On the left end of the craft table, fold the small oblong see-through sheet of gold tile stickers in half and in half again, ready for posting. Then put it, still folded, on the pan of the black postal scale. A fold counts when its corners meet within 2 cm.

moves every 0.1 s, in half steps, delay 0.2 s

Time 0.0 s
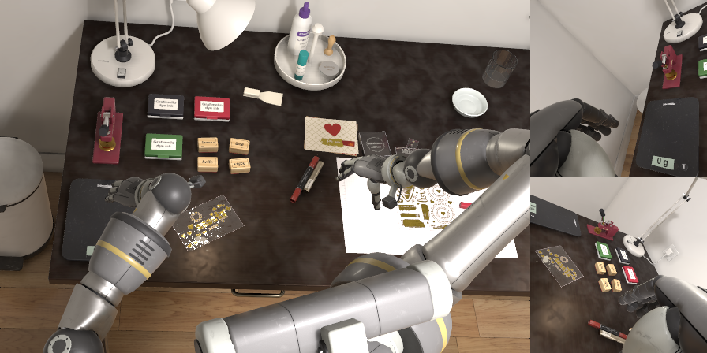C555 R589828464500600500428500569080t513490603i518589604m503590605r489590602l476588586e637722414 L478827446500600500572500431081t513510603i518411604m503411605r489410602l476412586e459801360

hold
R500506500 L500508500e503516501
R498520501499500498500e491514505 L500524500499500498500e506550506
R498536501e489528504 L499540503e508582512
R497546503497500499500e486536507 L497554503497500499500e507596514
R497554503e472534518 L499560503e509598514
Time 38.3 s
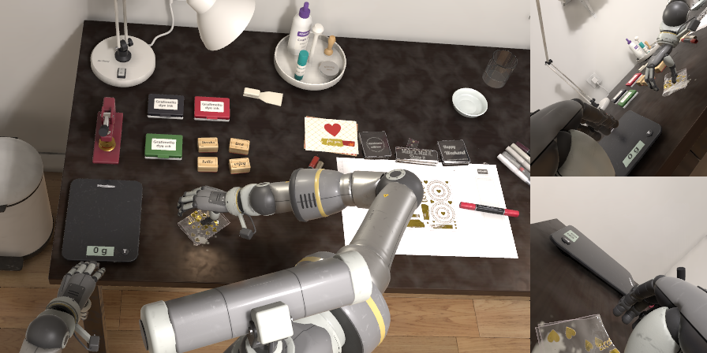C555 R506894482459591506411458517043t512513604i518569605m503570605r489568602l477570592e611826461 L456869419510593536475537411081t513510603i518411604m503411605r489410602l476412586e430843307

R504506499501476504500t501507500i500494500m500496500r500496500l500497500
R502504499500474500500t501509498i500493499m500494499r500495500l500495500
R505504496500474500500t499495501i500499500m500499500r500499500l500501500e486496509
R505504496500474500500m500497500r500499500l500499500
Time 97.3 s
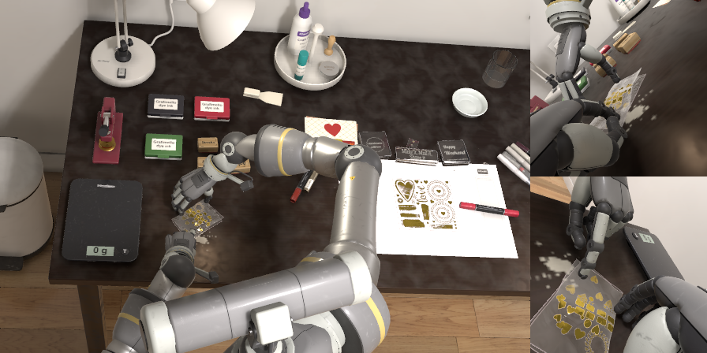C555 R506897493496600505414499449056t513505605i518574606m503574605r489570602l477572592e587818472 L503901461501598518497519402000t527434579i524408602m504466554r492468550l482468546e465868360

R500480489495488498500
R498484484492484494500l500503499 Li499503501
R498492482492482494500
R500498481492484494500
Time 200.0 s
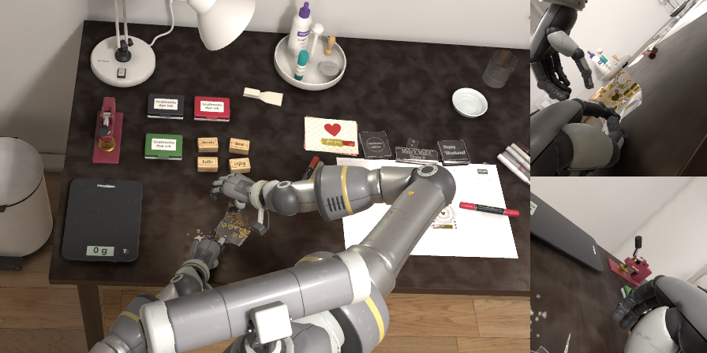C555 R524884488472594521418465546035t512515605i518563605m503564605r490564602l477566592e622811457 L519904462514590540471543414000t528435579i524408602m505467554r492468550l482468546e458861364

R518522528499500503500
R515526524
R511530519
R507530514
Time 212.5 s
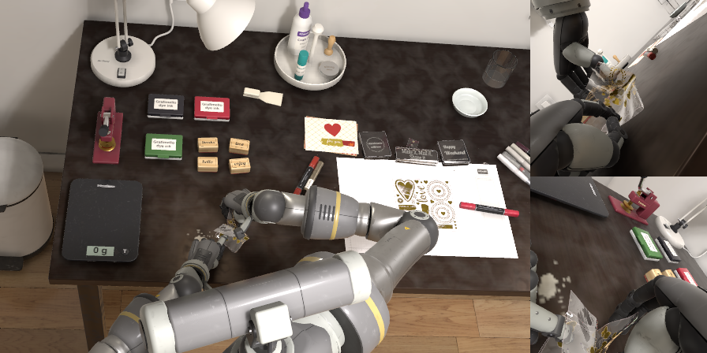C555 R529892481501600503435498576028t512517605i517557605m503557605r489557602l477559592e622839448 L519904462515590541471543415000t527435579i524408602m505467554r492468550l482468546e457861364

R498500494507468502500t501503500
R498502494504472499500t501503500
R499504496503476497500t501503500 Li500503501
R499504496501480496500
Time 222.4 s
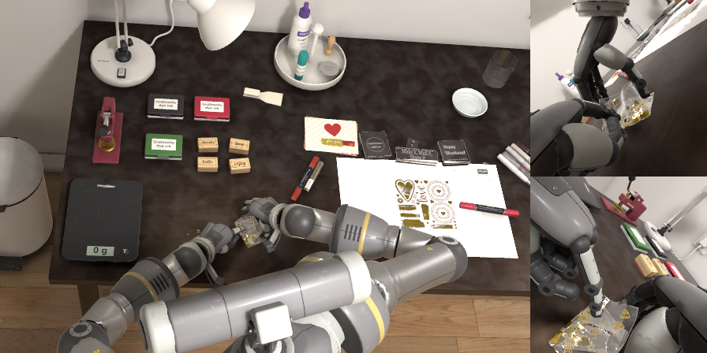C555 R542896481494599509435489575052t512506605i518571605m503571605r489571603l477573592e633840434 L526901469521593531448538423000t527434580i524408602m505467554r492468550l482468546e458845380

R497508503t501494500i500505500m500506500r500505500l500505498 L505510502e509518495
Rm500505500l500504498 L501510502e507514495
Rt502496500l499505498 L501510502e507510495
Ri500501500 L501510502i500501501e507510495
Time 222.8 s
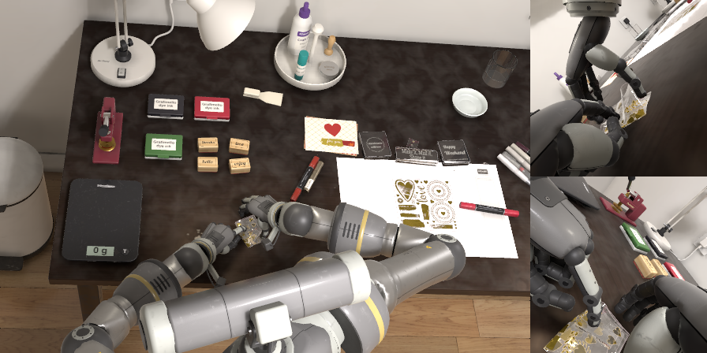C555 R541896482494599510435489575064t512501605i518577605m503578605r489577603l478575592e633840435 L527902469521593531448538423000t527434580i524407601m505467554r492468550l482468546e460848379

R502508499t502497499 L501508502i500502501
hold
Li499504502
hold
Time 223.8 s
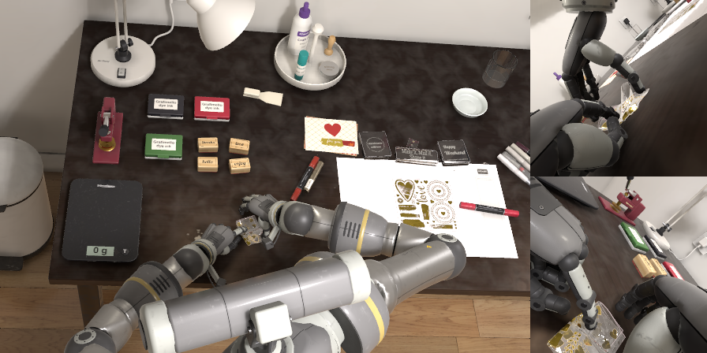C555 R542895482494599510437489577064t514500604i518578605m503577605r489577603l477577591e633839434 L528903470522592532448538423000t527434580i525406602m505467554r492468550l482468546e461849378

R499474496493526492500t499504500i500495500m500495500r500498500l500497500e483496525
R488488491488526491500t500503500i500495500m500495500r500496500l500497500e473506531 L497506499
R482500485489526493500t500504500i500495500m500495500l500496500e465522527 Li499506502
R479510484492524494500i500495500m500495500r500495500l500497500
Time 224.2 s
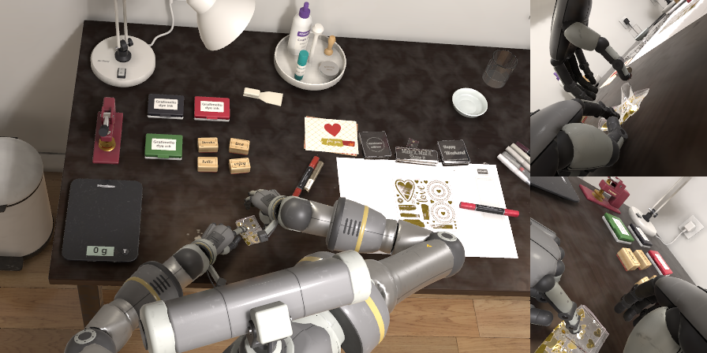C555 R543889481500600506451495587054t513506605i518573605m503573605r489574603l477573592e630840438 L528903470522592532448538423000t527434580i524407602m505467554r492468550l482468546e461849378

R478516485494518496500t500503500i500495500m500495500r500495500l500496500
R481518488497510499500t500504500i500495500m500495500r500495500 Li499507502
R486520490500504500500t500504500i500497500m500497500
R493524492503502501500t500504500i500498500m500499500
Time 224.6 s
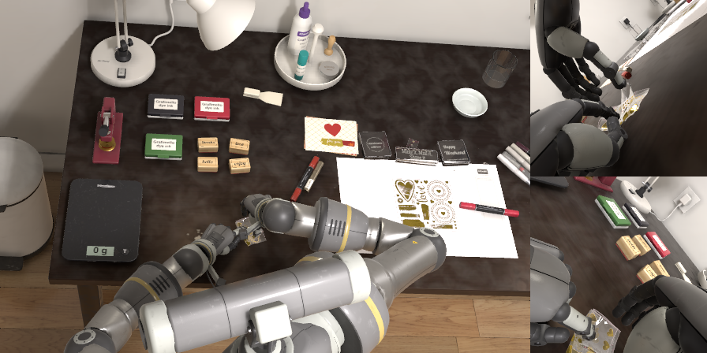C555 R539891478504600500465502594044t513510605i518567605m503567605r489567603l477568592e623847440 L527903470522592532448538423000t527434580i524407602m505467554r492468550l482468546e461849378

R497526497505500502500t499500500
R502526499505500502500t500501500 Li499507502
R502524499
hold
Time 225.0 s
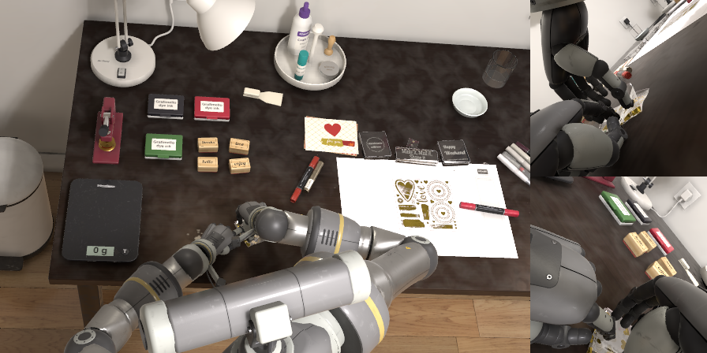C555 R537896476503600502467499594039t512513605i518565605m503565605r489565603l477567592e622851437 L527903470522592532448538423000t527434580i524407602m505467554r492468550l482468546e461849378

R502512499
hold
hold
R500512500499498498500t502498500i500502500m500502500r500503500l500502500
R499512498499496498500r500502500 Li500507503
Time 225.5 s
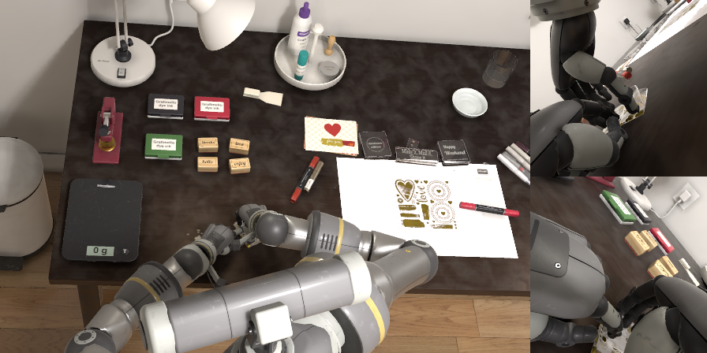C555 R537897476502600503467498594039t512513604i518565605m503565605r489565603l477567592e622852437 L528903469522592532448538423000t527434580i524408601m505467554r492468550l482468546e461849378

R499512496500496500500t502495500i500505500m500504500r500505500l500504500
R497510497500496500500t502496500i501503500m500501500r500501500l500501500
R497510497500496500500t503492500i501506500m500504500r500504500l500502500 Li500507502
R497510497500496500500t503493501i501503500m500501500r500500499l500501500
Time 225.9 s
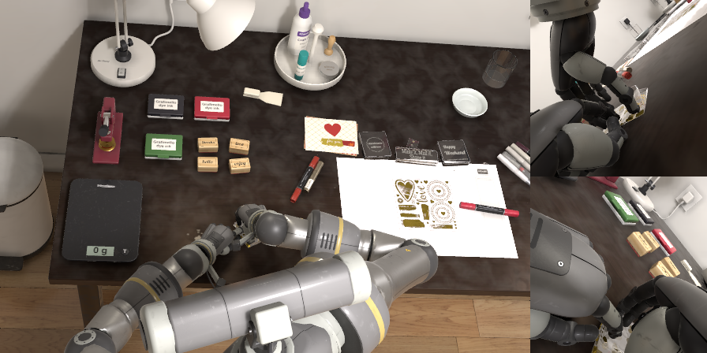C555 R537897476503600503464498593041t511513604i517567605m503568605r489569603l477570592e622851438 L527903469522592532449539423000t527434580i524408602m505467554r492468550l482468546e461849378

R498510494t504490500i501507499m500504500r500504500l500503500
R498510494498498501500t505486500i500507499m500505500r500505500l500505500 Li500506502
Rt505485500i500503500
Rt505485500i499500501
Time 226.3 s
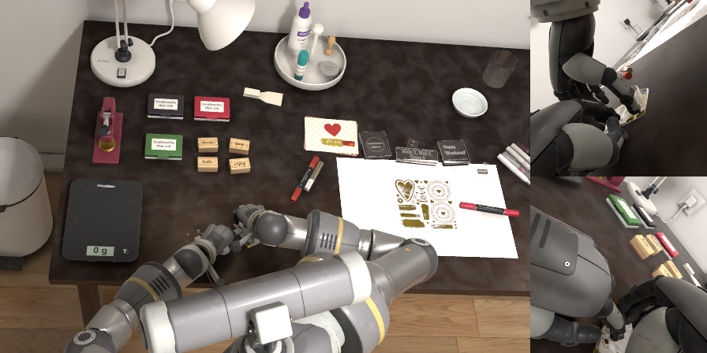C555 R536897476503600503462498593048t511511604i518573605m503571605r489571602l477573592e622851438 L527903469522592532449539423000t527434580i524409602m505467554r492468550l482468546e461849378

R501504497t505486500 Li499505502
R503494497500502500500i500498500m500499500r500499500
R510480503t501496500i500499500m500499500l500499500 Li498504502
R519468510t498511501i500497500m500499500r500496500l500495500e517462513 Li497505502
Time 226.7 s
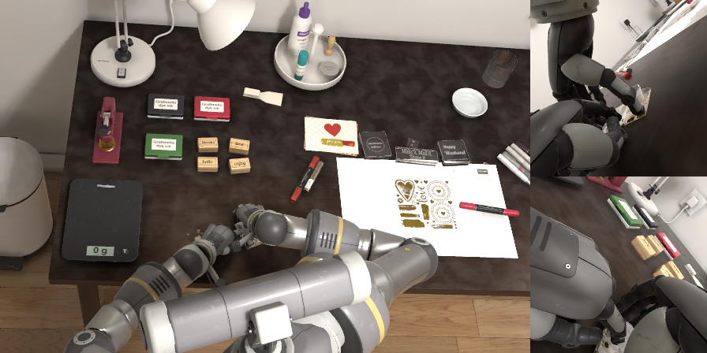C555 R536897476503600502462499592064t515498604i518576605m503575605r489575602l477576591e622851438 L528903469522592532448539424000t527434580i526409602m505467554r492468550l482468546e461849378

R524464515t497518500i500496500m500498500r500496500l500496500 L498500501
R524466515t498501500i500499500r501500500l500501500 L494492500e498504494
R517476511t499497499m500499500 L486486496e491506486
R509488507t499498500i500501500r500502500 L480482492i499502500e483504483
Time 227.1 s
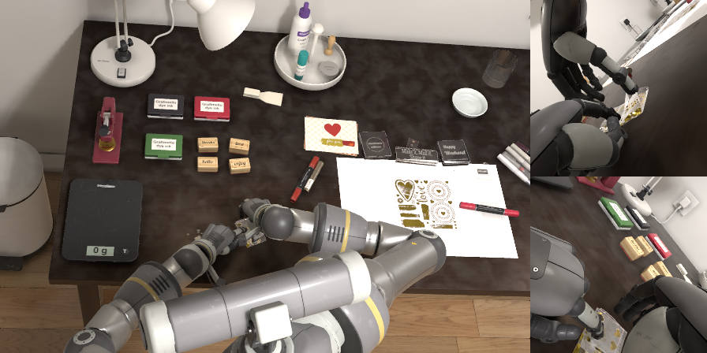C555 R540890478502600503463498593051t514508605i518572605m503573605r489571602l477572591e627842440 L527902470521592532448538423000t527434580i524410603m505467554r492468550l482468546e460850378

R506496504 L473484490i500500499e478496485
R503500501 L475488490i500499499e476490487
Rt500501500 L483492493i501496499e485492493
Li501496499e495496498
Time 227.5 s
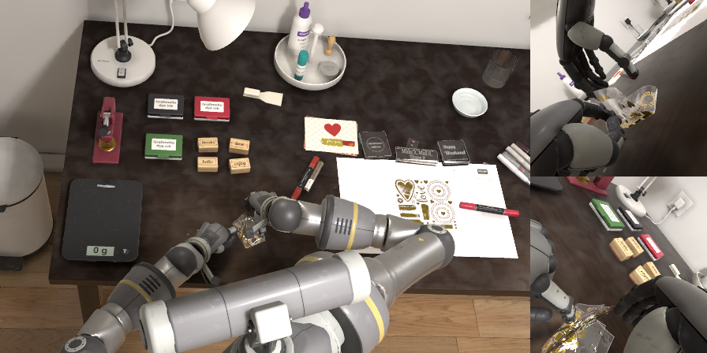C555 R542887479502600503463498593054t512506605i518573605m503573605r489573602l477575592e628840440 L522899468521593531448538423000t527434580i523412603m505467554r492468550l482468546e456849374

Li501497499
hold
hold
hold
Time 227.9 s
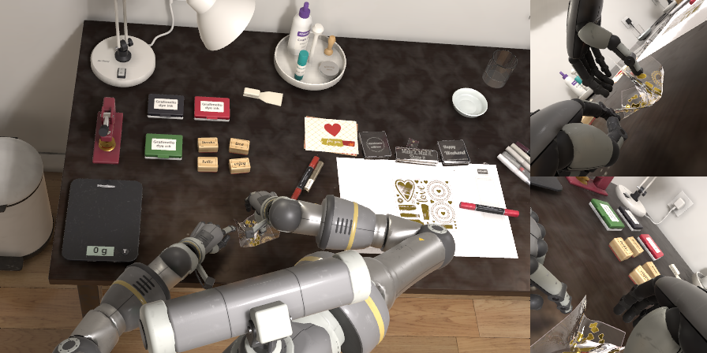C555 R542887479503600503463498593054t513506605i518573605m503573605r489573602l477575592e628840440 L521898467521593531448537423000t527434580i524408602m505467554r492468550l482468546e455849374

hold
R502502499
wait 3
R502502506503500501500
R505504515504500501500
R507506521508500504500
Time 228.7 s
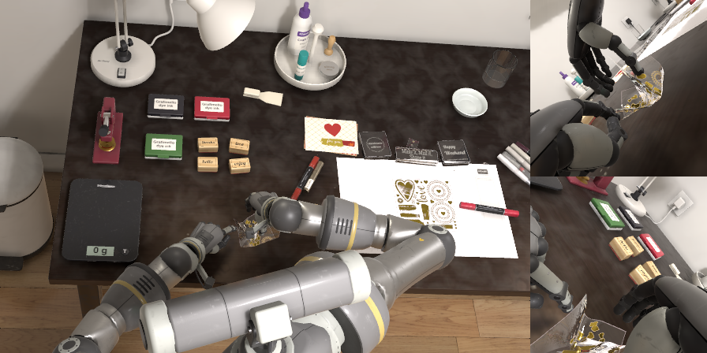C555 R543888479502600503463498593054t513506605i518573605m503573605r489573602l477575592e629840439 L521898467521593531448537423000t527434580i524408602m505467554r492468550l482468546e455849374

R505510521510500505500
R506516517510500505500
R503520514510500503500
R503522509507500502500
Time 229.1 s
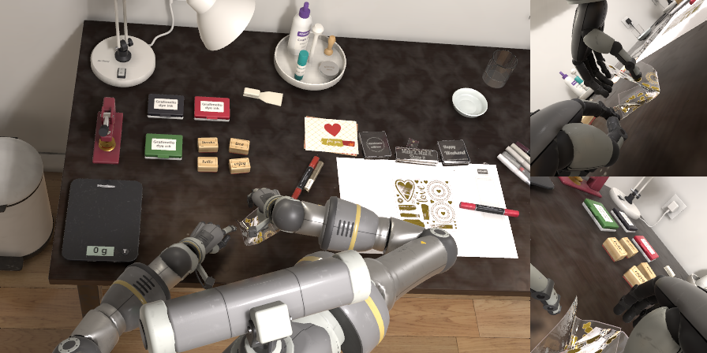C555 R544889484500600509463492592054t513506605i518573605m503573605r489573602l477575592e630842437 L521898467521593531448537423000t527434580i524408602m505467554r492468550l482468546e455849374

R501520504505500502500
R501514502
hold
hold
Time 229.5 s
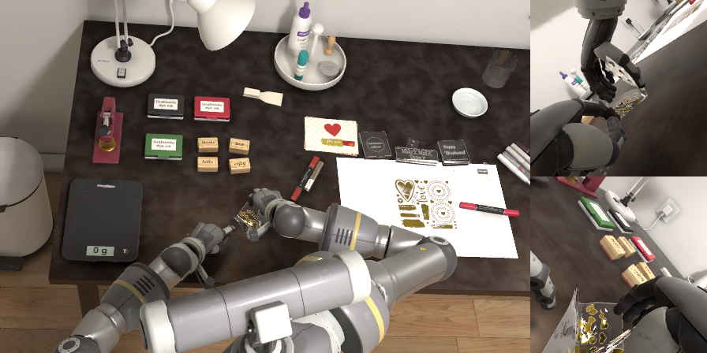C555 R544894485498599514463486592054t513506605i518573605m503573605r489573602l477575592e630845434 L521898467521593531448537423000t527434580i524408602m505467554r492468550l482468546e455849374

hold
hold
R499494492497496499500t500498500i500502500m500502500r500502500l500501500
R498486484492490496500
R495470480490484495500t500495500i500505500m500505500r500505500l500504499
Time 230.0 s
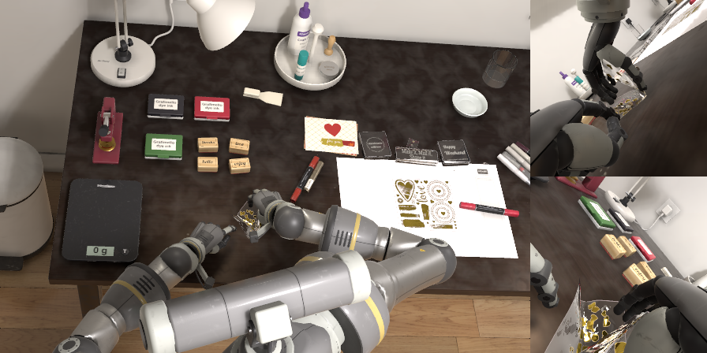C555 R544893484498599512461488591056t513505605i518573605m503574605r489574602l476576591e630844435 L521898467521593531448537423000t527434580i524408602m505467554r492468550l482468546e455849374

R491454482489476493500t500498500i500502500m500502500r500502500l500502499
R485438482489472493500t500495500i500504500m500504500r500504500l500504498
R481428481487470492500i500503500m500503500r500503500
R481432483488468491500
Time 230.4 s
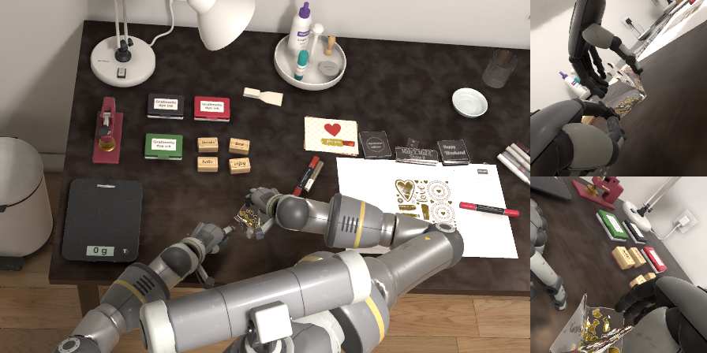C555 R542884480501600505447496584062t512502605i518577605m503577605r489577602l477576591e632833441 L521898467521593531448537423000t527434580i524408602m505467554r492468550l482468546e455849374

R483444489491470493500
R490468495494482496500
hold
hold
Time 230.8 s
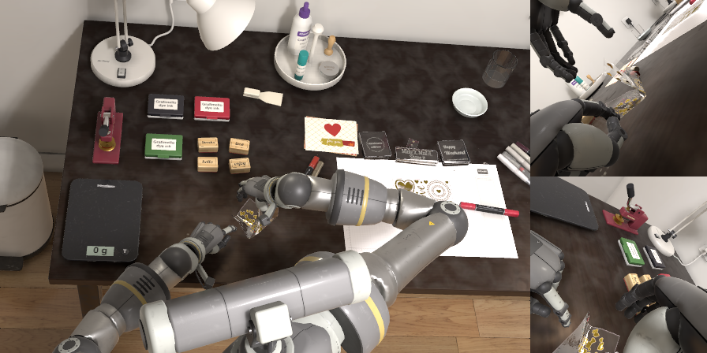C555 R539872478506600499431505572068t512499605i518579605m503579605r489580602l477578591e631824446 L521898467521593531448537423000t527434580i524408602m505467554r492468550l482468546e455849374

R500500500
R501500504497498499500t500498500i500503500m500503500r500503500l500505498 L499500498
R510502518488494491500 L495502491
R520506531479490484500 L490506484
R524512538476488479500t500497500i500503500m500503500r500503500l500503498 L487506481
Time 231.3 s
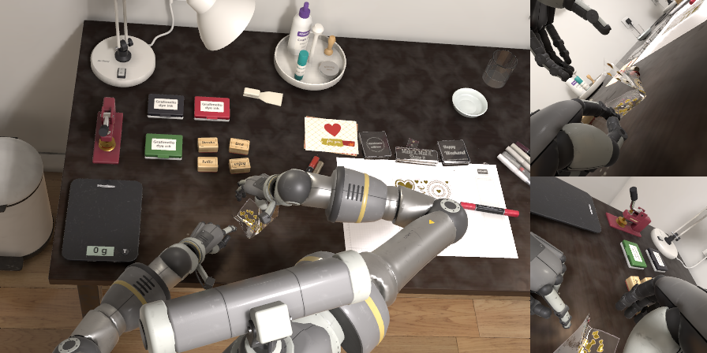C555 R540872479509600495429510570072t512497605i518582605m503581605r489582603l477581589e630822447 L521899466521593531448537423000t527434580i524408602m505467554r492468550l482468546e455849373

R524518538476488479500i500502500 L488502483
R517526530477490478500t500496499i500504499m500505500r500504500l499504498 L492500490
R510534522479492476500t500498500i500502500m500502500r500502500l499504498
R503540516481494475500t500496499i500504499m500505500r500505500l499505497e421410553
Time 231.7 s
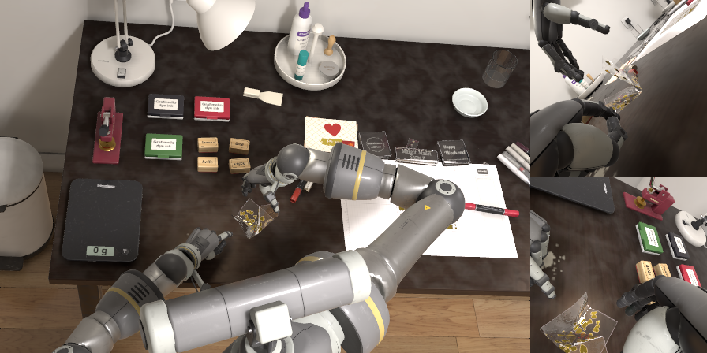C555 R545876486526594479427533560078t512494604i518585605m503585605r489585603l477583589e623809455 L518899463521593531448537423000t527434580i524408602m505467554r492468550l482468546e452850370

R499542509483498476500l500503498
R497540503484500480500
R496536501488500485500
R498532501
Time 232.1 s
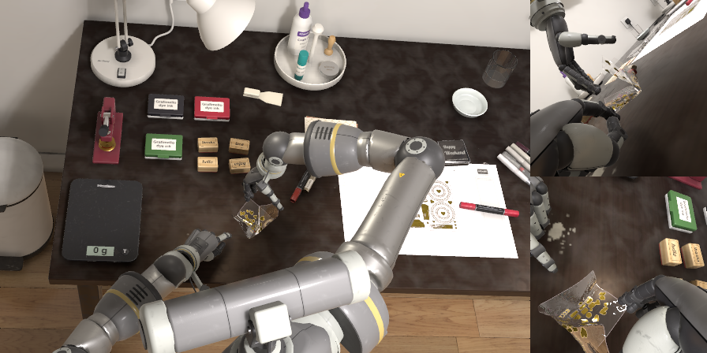C555 R546883488541585468433552552080t512490603i518588605m503589605r489590603l476587586e606793466 L518899463521593531448537423000t527434580i524408602m505467554r492468550l482468546e452850370

R500528500499500498500
R502520499
R500514500
R502508499
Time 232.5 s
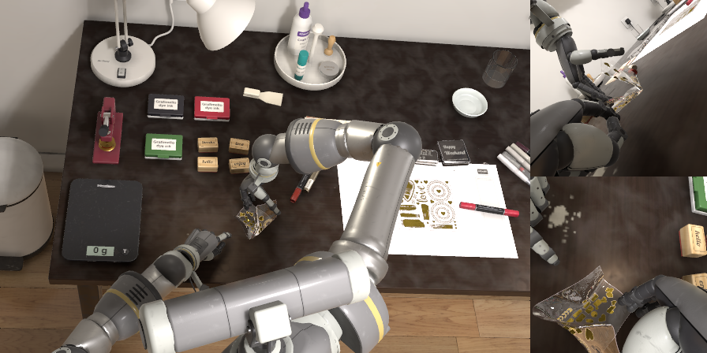C555 R546890488545582465435558550080t512490603i518587605m503590605r489590603l477588586e599793469 L518899463521593531448537423000t527434580i524408602m505467554r492468550l482468546e452850370

hold
Rm501503500
Rm501504500
hold
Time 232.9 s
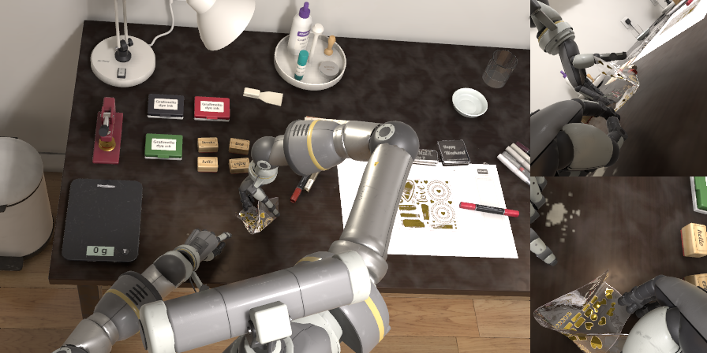C555 R546891488545583466435557551080t512490603i518587605m503587605r489590603l477588586e599793469 L518899463521593531448537423000t527434580i524408602m505467554r492468550l482468546e452850370

Rm500505500
R503506497
Ri500499500m500502500r500499500l500500501
R502506499t500502500m500501500r500496500l500497502
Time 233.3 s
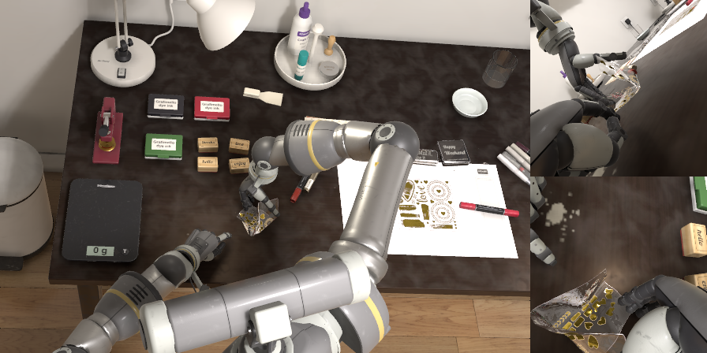C555 R546891488545583466435556551080t512490603i518587605m503587605r489590603l477588586e599793469 L518899463521593531448538423000t527434580i524408602m505467554r492468550l482468546e452850370

R500508500t500506502i500497501m500499500r500492500l500494503
R500508500t501513503i500495501m500495500r500492499l500494503
R500508500t500502501i500503499m500499500r500499500l500499500
R501508502t500502500i500501499m500498500r500501500l500501500
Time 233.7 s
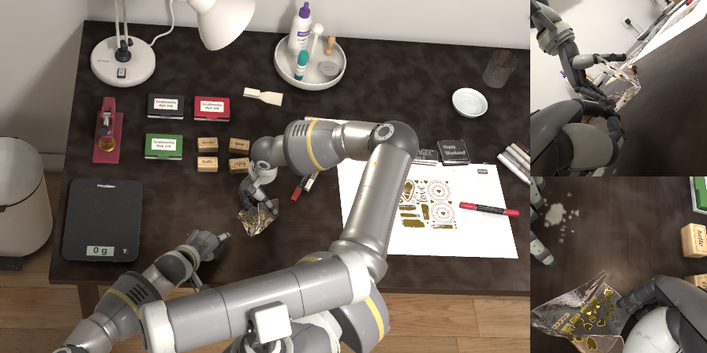C555 R545891489545583466435556551074t512496605i518582606m503583605r489583602l477581589e598793469 L518899463521593531448537423000t527434580i524408602m505467554r492468550l482468546e452850370

R499508503t500497499i500504499r500499500
R499510503t500504500i500502499m500499500r500495500l500499501
R499510503t500509501i500501500m500497500r500494500l500497501
R501510502t500512501i500500499m500497500
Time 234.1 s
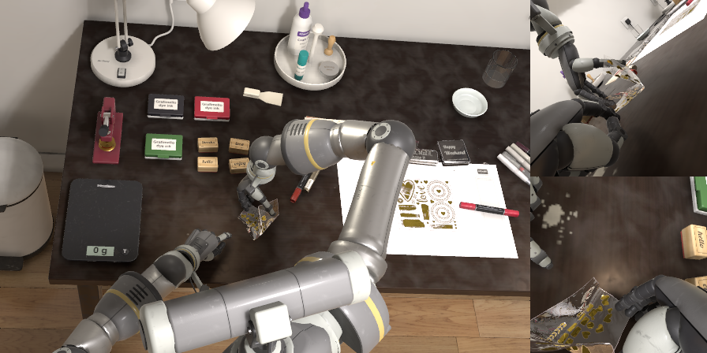C555 R544892489545583465435556551069t513497605i517578607m503580605r489582602l477581589e597793470 L518899463521593531448538423000t527434580i524408602m505467554r492468550l482468546e452850370

R501510502t500510501i500500499m500497500r500497500l500498501
R501510502t500507500r500497500
R501510502t500505499i500500499m500497500r500496500l499499500
R501510502t500504499r500496500l500498500
